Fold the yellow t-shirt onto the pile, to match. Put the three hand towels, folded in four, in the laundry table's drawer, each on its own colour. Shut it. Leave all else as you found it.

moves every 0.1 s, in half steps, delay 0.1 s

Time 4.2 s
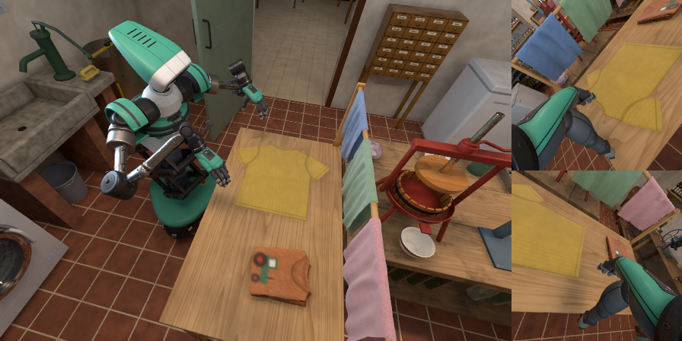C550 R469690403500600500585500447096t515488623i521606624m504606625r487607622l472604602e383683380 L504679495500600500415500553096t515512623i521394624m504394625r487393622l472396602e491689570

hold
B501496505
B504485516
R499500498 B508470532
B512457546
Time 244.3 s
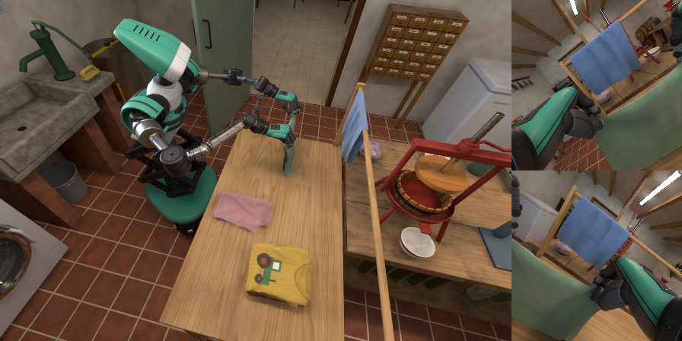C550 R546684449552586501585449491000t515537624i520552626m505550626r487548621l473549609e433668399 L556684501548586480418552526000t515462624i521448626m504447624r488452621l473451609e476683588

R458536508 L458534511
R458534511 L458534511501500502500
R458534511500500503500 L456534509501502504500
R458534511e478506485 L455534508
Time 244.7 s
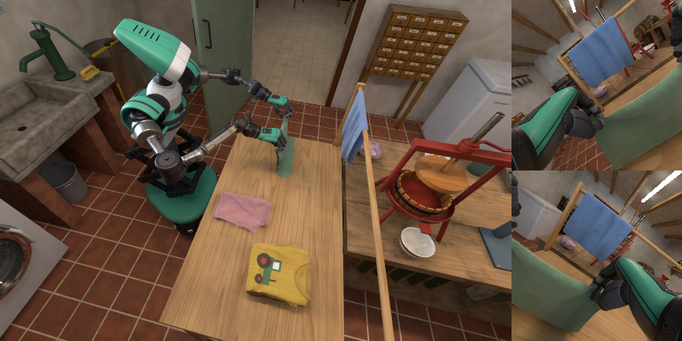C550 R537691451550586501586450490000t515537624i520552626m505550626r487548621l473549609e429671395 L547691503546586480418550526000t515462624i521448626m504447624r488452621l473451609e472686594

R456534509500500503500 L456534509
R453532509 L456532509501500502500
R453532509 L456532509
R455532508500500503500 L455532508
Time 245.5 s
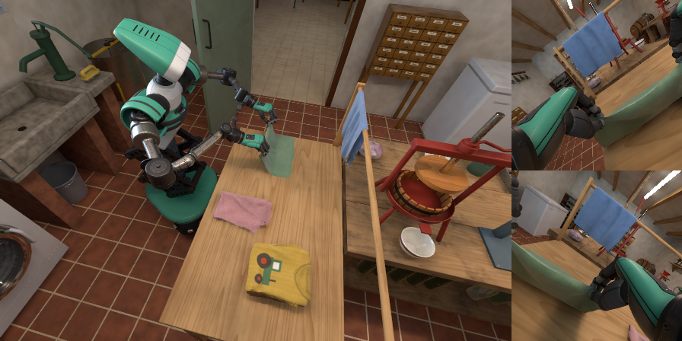C550 R519705454548588502587452490000t515537624i520552626m505550626r487548621l473549609e420676390 L529705506544587480417548526000t515462624i521448626m504447624r488452621l473451609e465692603

R459530510500498503500 L459530510e487500518
R462530507500500503500e484504492 L462530510
R461532508501500504500e485502494 L461532508501500504500
R463530509501500504500 L462530507501500504500
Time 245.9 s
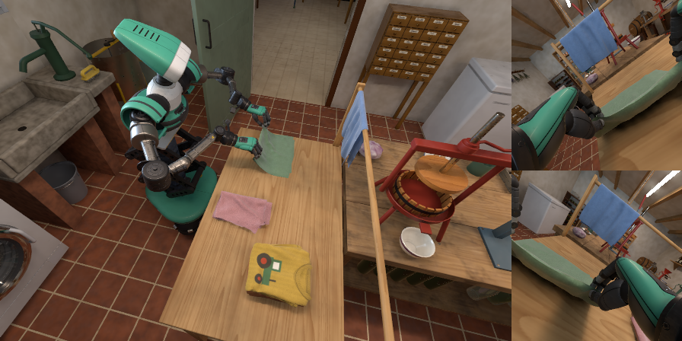C550 R511711456547588502588453490000t515537624i520552626m505550626r487548621l473549609e416678389 L521711508543588481416547527000t515462624i521448626m504447624r488452621l473451609e461693607

R462532507501500504500 L462530507501500504500
R465532507501500504500 L463530509501500504500
R465530507501500504500 L463530509501500504500
R467526506501500504500 L465528507501500504500
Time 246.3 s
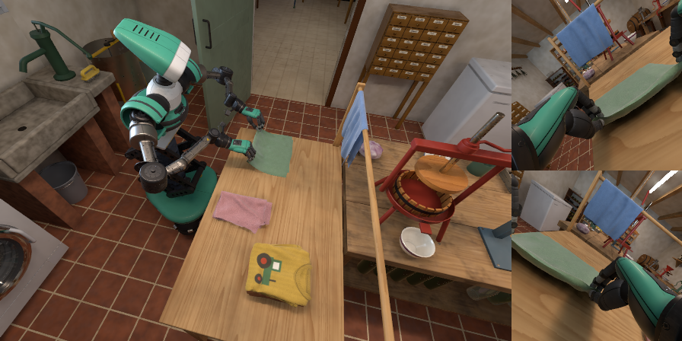C550 R504717458545589502589456490000t515537624i520552626m505550626r487548621l473549609e413680388 L514717510541589481415544527000t515462624i521448626m504447624r488452621l473451609e458694610

R467524506 L468526508
R468524508 L469522507
R469524507 L471522505
R471522505 L471520505
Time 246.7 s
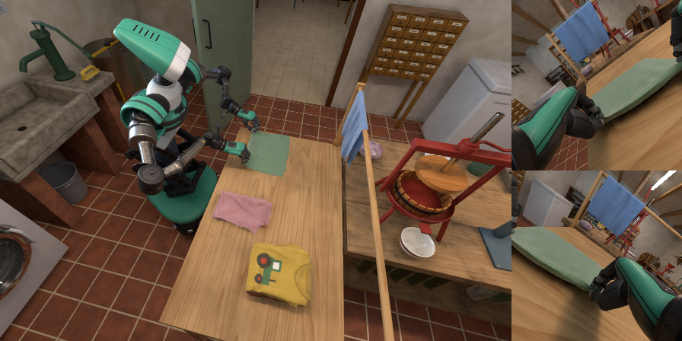C550 R496723459543590503590457490000t515537624i520552626m505550626r487548621l473549609e410682387 L507723512539590481414543527000t515462624i521448626m504447624r488452621l473451609e455696612

R471520505 L472520507
R472518507 L474518506
R477516506 L478516505
R484512505 L483512504
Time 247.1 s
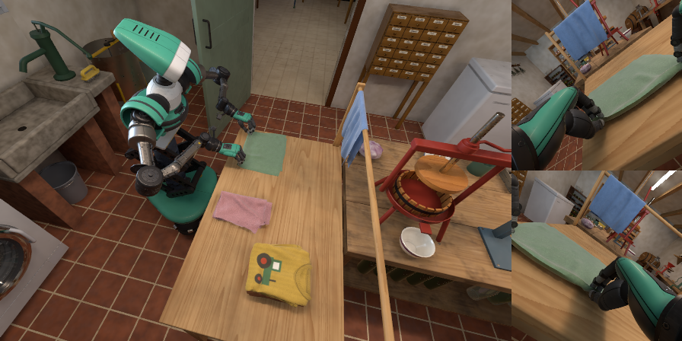C550 R491727460543590503590457490000t515537624i520552626m505550626r487548621l473549609e407684386 L501727513539590481414543527000t515462624i521448626m504447624r488452621l473451609e452697614

R491506502 L488506502
hold
hold
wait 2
R498498501498502507500t501514495i500491497m500496498r500501500l499501501e513490500 L500498500505498506500t501486495i500508497m500502499r500498500l499498500
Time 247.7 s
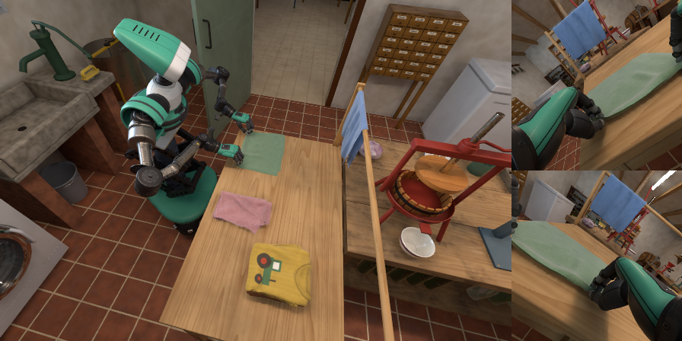C550 R489728461543590503590458490000t515537624i520552626m505550626r487548621l473549609e407684386 L499728513539590481414543527000t515462624i521448626m504447624r488452621l473451609e451698615

R497498502496502514500t500504498i501501499m499505499r500509501l497509502 L497498500509498511500t500497498i500498499m500494500r500492501l498492501
R494498502495502517500t500492500i501514501m499517501r499516501l499517501 L494498499510498515500t500510500i500487500m500488501r499481501l499482501e520494487
R493500503497504518500t500487501i500517501m500514500r500520501l501519500 L491500502510498515500t500514501i500484500m500488501r500484501l500482500
R490498503497504518500t499486502i500515500m500512500r500513500l501511499 L488498502511498514500t500515501i500485500m500488501r500490500l501487499
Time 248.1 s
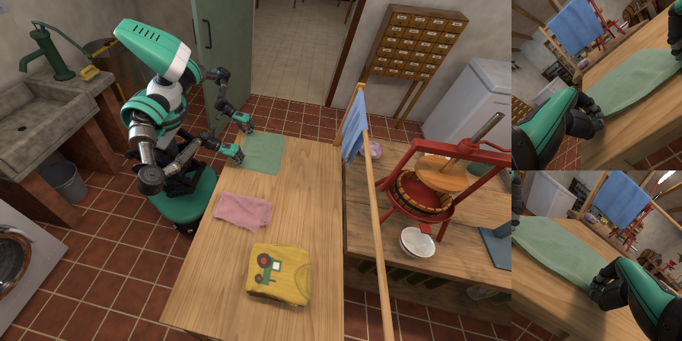C550 R489728461538593501592463489000t515538623i521553626m504553625r487553621l471554610e409683387 L499728513534593485411537528001t515461623i521446626m504444624r488448621l471446610e453697613

R488498504495504517500i500506499m500506499r501507500l501507499 L488498502511498514500t500508501i500493500m500493500r500493500l501493499
R485498504497502515500t500496500m500504500 L487498503508498514500
R481500505500500516500t500499500 L483500504506500513500m500499500l501498500
R477500506501500514500 L475500504504500512500
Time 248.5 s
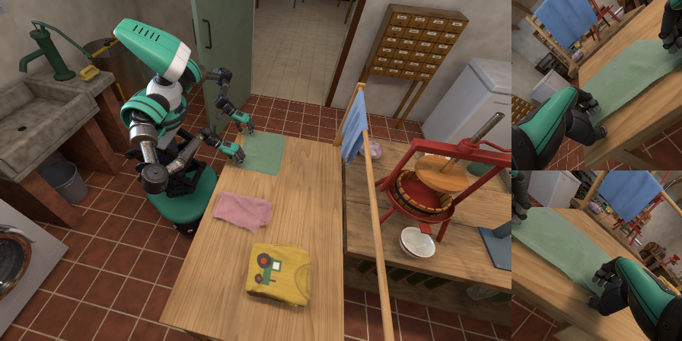C550 R486728462525597497596475488029t515524625i521569626m504569625r488569622l472571609e413682388 L496728514523597493407524529030t515476625i521431626m504431625r487431622l472429609e456697610

R474498506501500514500 L472498507504500512500
R473498504503500513500 L472500507503500513500
R476500502503500513500 L478500507503500513500
R483500501500500513500 L484500505506500513500
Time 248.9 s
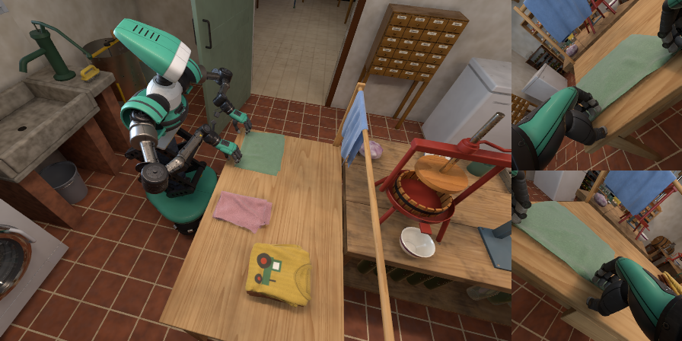C550 R481729463516599498598484488030t515524625i521569625m504569625r488569622l472571609e413681388 L491728515516599496406517529031t515476625i521431626m504430625r487430622l473428609e457697610

R489496499502500512500 L491494505504500512500
R498482491501498504500 L501478507502500509500
R506466482500498497500 L511460514
R513460469499498493500 L520452522
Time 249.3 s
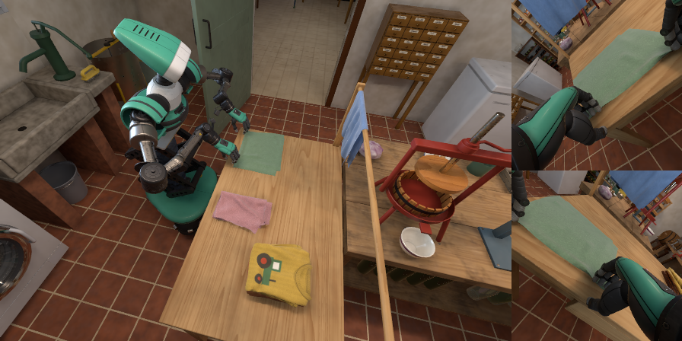C550 R477728462508600500599492488030t515524625i521569625m504569625r488569622l472571609e412680387 L488727517507600498405507529031t515476625i521431626m504430625r487430622l473428609e457696610

R518462458498498491500 L531456529
R519468447498498491500 L539464536e488462527
R522474441500498490500 L544470539
R524480437500498490500 L545474541
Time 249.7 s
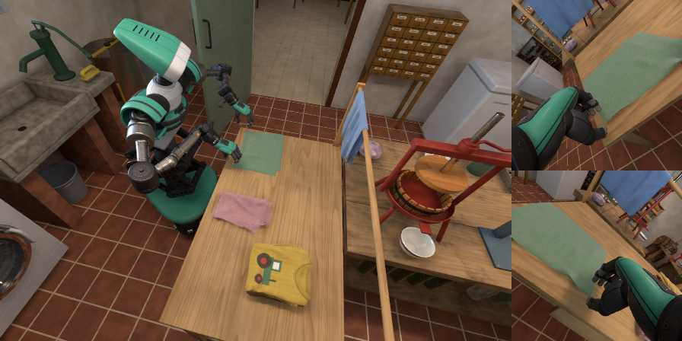C550 R481720454514599499599486490030t515524625i521569625m504569625r488569622l472571609e404676384 L494718522506600498405507530031t515476625i521431626m504430625r487430622l473428609e456690614

R525484439500496490500 L547478539
R525486442498496491500 L546484538
R523490446498498491500 L542490536
R516494456500498490500 L534494529
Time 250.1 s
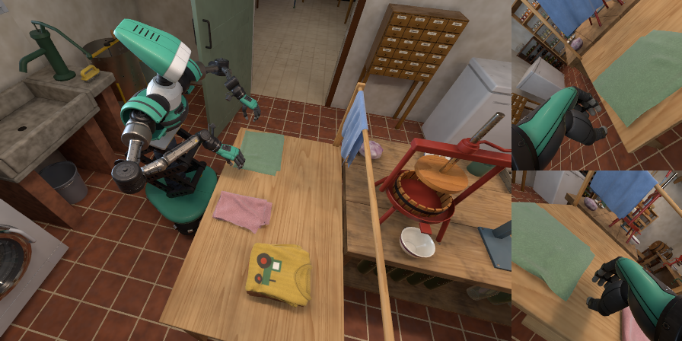C550 R486716442520598499598480492030t515524625i521569625m504569625r488569622l472571609e393673382 L503714530506600498405507530031t515476625i521431626m504430625r487430622l473428609e452684619

R512498467500498490500 L523496523
R506498482 L513498513
hold
hold
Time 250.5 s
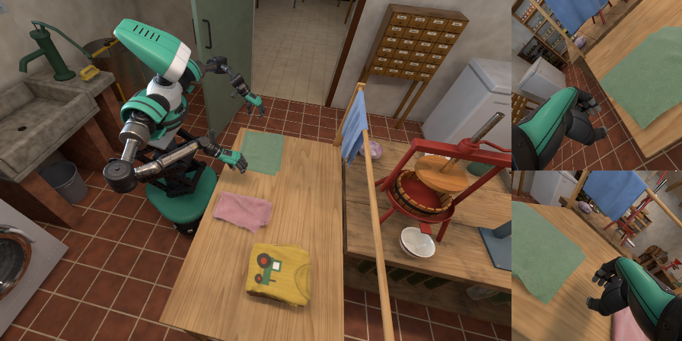C550 R489716435526597499596474493030t515524625i521569625m504569625r488569622l472571609e388672381 L509713535506600498405507530031t515476625i521431626m504430625r487430622l473428609e450682622

hold
B499499500
B495495500
B488489500
B482482500
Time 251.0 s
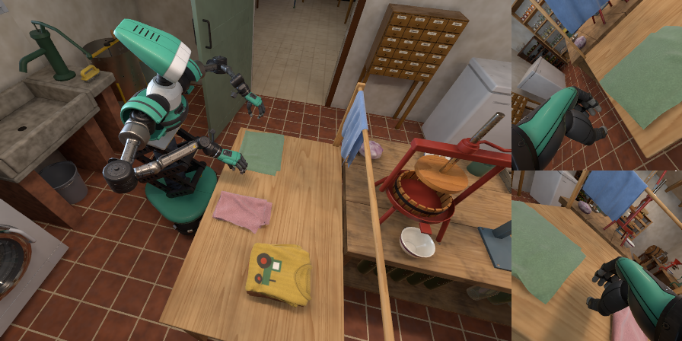C550 R489716434526597498596474493030t515524625i521569625m504569625r488569622l472571609e387672381 L508713535506600498405507530031t515476625i521431626m504430625r487430622l473428609e449682621

B477476500
B472471500
B467467499
B463463499
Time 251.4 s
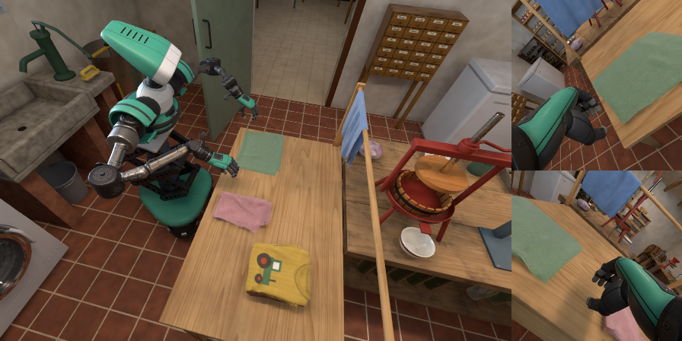C550 R478716427526597498596474493030t515524625i521569625m504569625r488569622l472571609e376672374 L497713527506600498405507530031t515476625i521431626m504430625r487430622l473428609e438682614

B461460499
B459458500
L499498498 B459458500
B459458500
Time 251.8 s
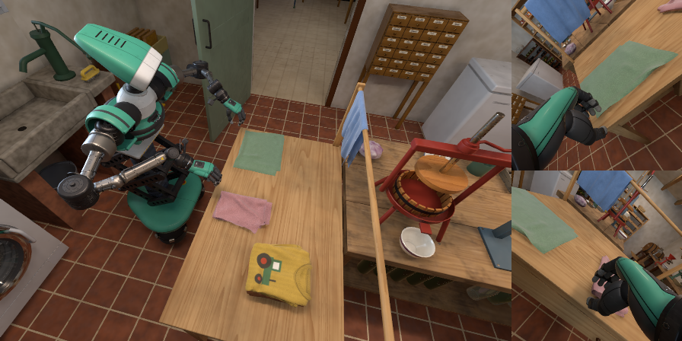C550 R459715414526597498596474493030t515524625i521569625m504569625r488569622l472571609e357672361 L479713515506600498405507530031t515476625i521431626m504430625r487430622l473428609e420682602

B460460499
B462462499
B466465499
B470469500
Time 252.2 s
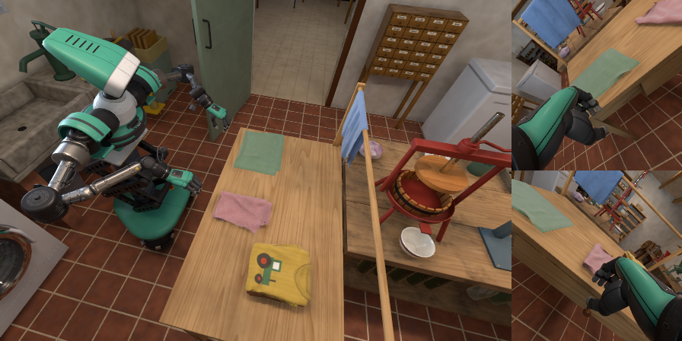C550 R439715401526597498596474493030t515524625i521569625m504569625r488569622l472571609e337672349 L459713502507600498405507530031t515476625i521431626m504430625r487430622l473428609e401682589

B475475500
B480480500
B487486500
B493493500
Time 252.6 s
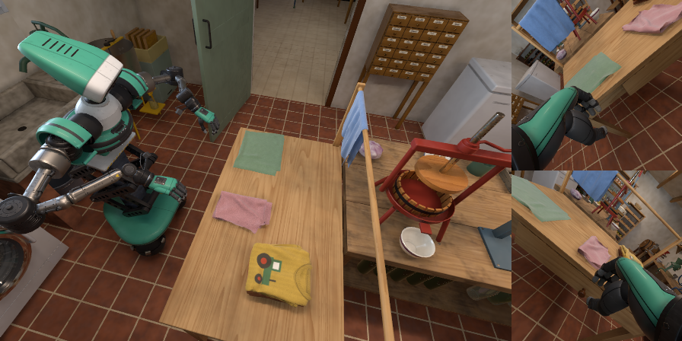C550 R426715393526597499596474493030t515524625i521569625m504569625r488569622l472571609e324672340 L446713493507600498405507530031t515476625i521431626m504430625r487430622l473428609e388682580

hold
hold
hold
hold
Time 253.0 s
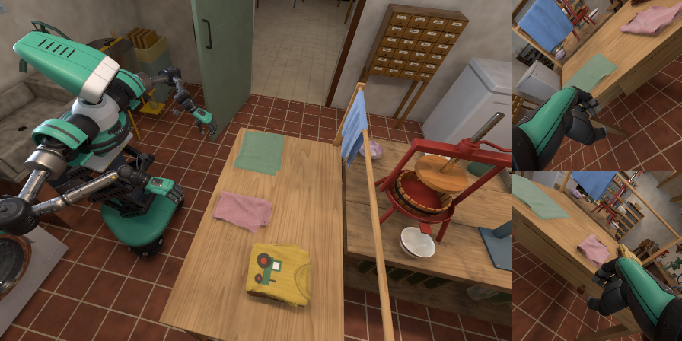C550 R425716392526597498596474493030t515524625i521569625m504569625r488569622l472571609e322672339 L444713492506600498405507530031t515476625i521431626m504430625r487430622l473428609e386682579

R498502497500500497500t500501500
R501514494500500487500t500495500i500505500m500505500r500506500l501506500
R504530489498500476500t500489500i500511500m500511500r500511500l501510500
R505544483498500468500t500488500i500512500m500512500r500511500l500512500
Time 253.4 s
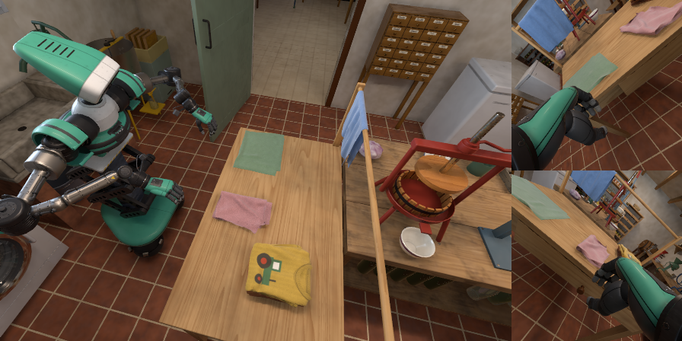C550 R424716391527596498596473493030t515524625i521569625m504569625r488569622l472571609e321672339 L444713492507600498405507530031t515476625i521431626m504430625r487430622l473428609e386682579

R505552481497500467500r500508500
R505558478497500467500
R505562478497500467500
R507562477498500468500
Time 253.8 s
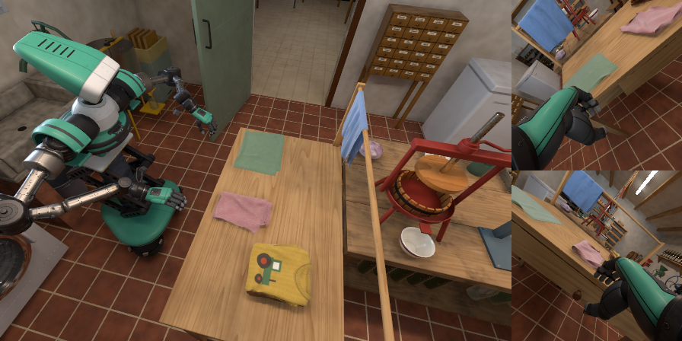C550 R427726387550587496587450493055t515512625i521582625m504582626r488582622l472584609e317674339 L444713492506600498405507530031t515476625i521431626m504430625r487430622l473428609e386682579

R508560481498500468500
R508554484497500467500
R506548488497500467500
R504540492498498471500
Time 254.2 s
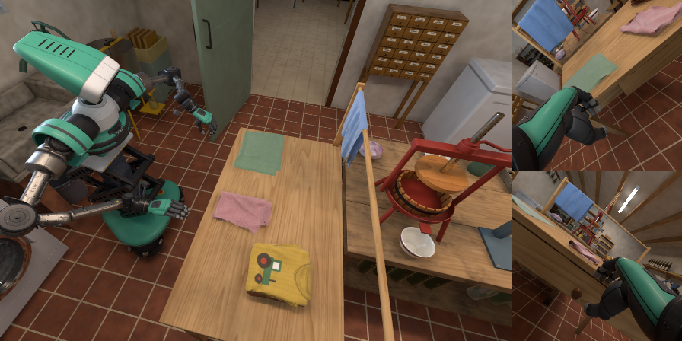C550 R429738383567574495573432494055t515512625i521582625m504582625r488583622l472584609e319680340 L444713492506600498405507530031t515476625i521431626m504430625r487430622l473428609e386682579

R503536495498498476500
R503532498498500478500
R503532498499500480500
R505530496498500481500e527530512
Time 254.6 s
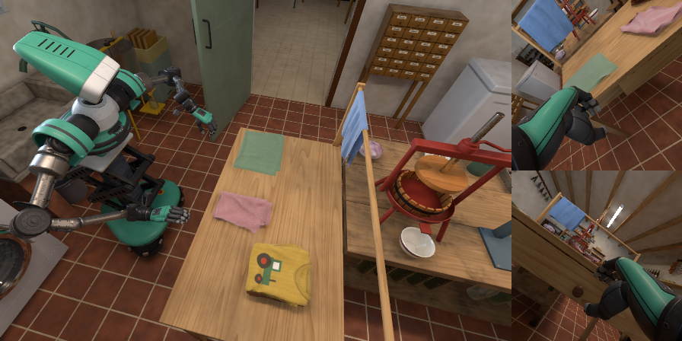C550 R430746382580560494560420496055t515512625i521582625m504582625r488583622l472584609e324688342 L444713492506600498405507530031t515476625i521431626m504430625r487430622l473428609e386682579

R503530495498500481500
R503526498498502481500
R500524497499502480500
R502518499499500480500
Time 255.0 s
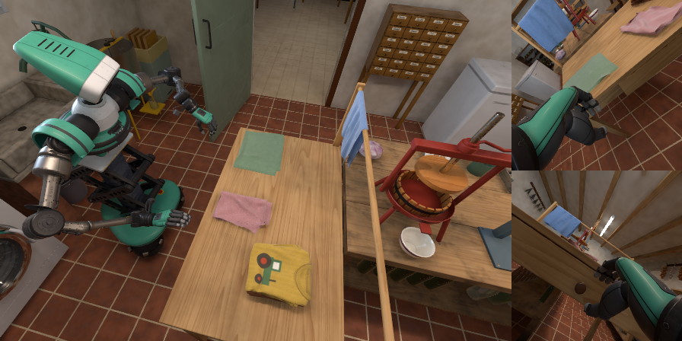C550 R431752381587549494548413497055t515512625i521582625m504582625r488583622l472584609e329694344 L444713492506600498405507530031t515476625i521431626m504430625r487430622l473428609e386682579

R500514500499500483500
R500508500498500488500
hold
R500500500
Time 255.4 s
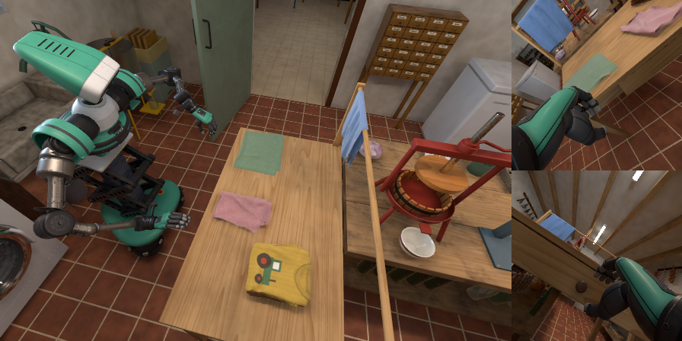C550 R431754381592538493538407498055t515512625i521582625m504582625r488583622l472584609e332700347 L444713492506600498405507530031t515476625i521431626m504430625r487430622l473428609e386682579

hold
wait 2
R511500504501504494500t500505500i500495500m500495500r500495500l500496500
R522500508498508488500t500506500i500497500m500498500
R533502512498510484500t500502500i500498500m500498500r500498500l500499500
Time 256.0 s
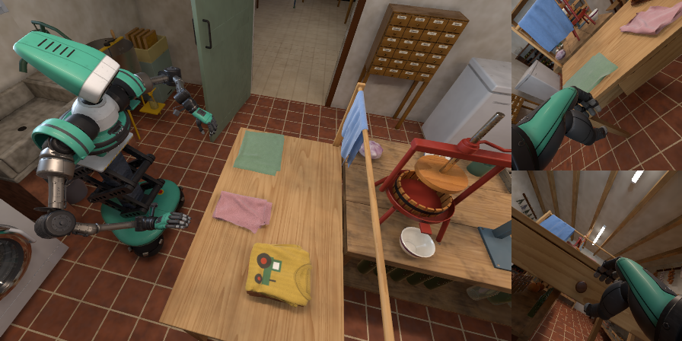C550 R432754381593536492536407497054t515512625i521581626m504581626r488582622l472584609e332701348 L444713492507600498405507530031t515476625i521431626m504430625r487430622l473428609e386682579

R538502513498510484500t500503500i500498500m500499500r500499500l500499500
R537504511498510484500t501508498i500495499m500496499
R535502508498510484500t500502500i500498500m500499500
R531504503t500498500m500499500
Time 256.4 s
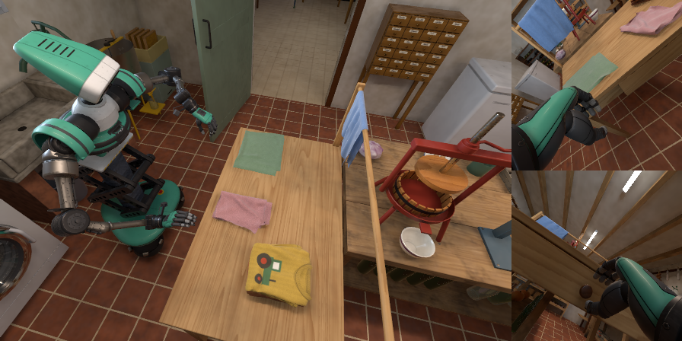C550 R438755383595527487526404497047t515516625i521578626m504579626r488579622l472581609e339708354 L444713492506600498405507530031t515476625i521431626m504430625r487430622l473428609e386682579

R530504499i500502500
R528504493i500501500
R526504494
R522504495
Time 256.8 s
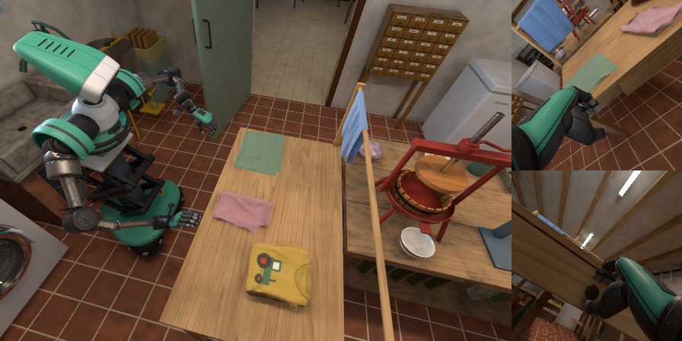C550 R446755383596521483521402497046t515517624i521577625m504577625r488578622l472580609e344712358 L444713492506600498405507530031t515476625i521431626m504430625r487430622l473428609e386682579

R516502498
R509502498
hold
R502500499500500500500
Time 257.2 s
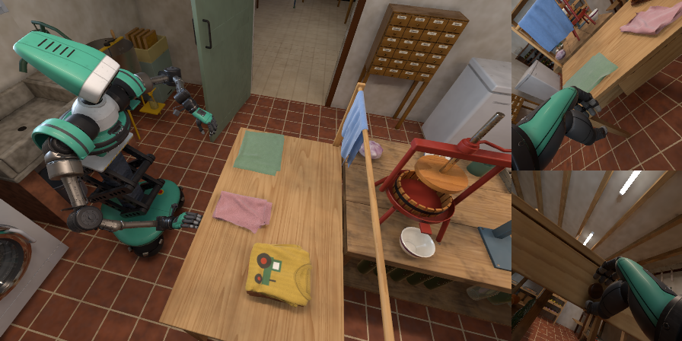C550 R449756382596521483521402497046t515516624i521577625m504577625r488578622l472580609e346713360 L444713492506600498405507530031t515476625i521431626m504430625r487430622l473428609e386682579

hold
Rt500503500i500497500m500498500r500497500l500498500
Rt500505500i500495500m500495500r500495500l500496500
Rt500505500r500495500l500496500
Rt500505500i500495500m500495500r500495500l500496500
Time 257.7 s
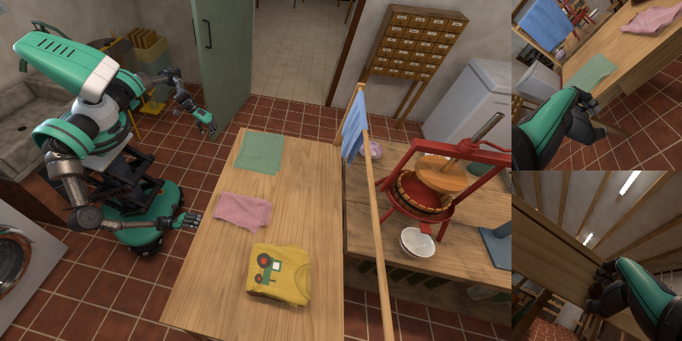C550 R449756382596521483520402497039t515519625i521574625m504574625r488575622l472578609e346713360 L444713492506600498405507530031t515476625i521431626m504430625r487430622l473428609e386682579

Rt500504500i500495500m500495500r500495500l500495500
Rt500504500i500495500m500495500r500495500l500495500
Rt500499500i500495500m500495500r500494500l500495500
Rt500499500i500495500m500495500r500494500l501495500
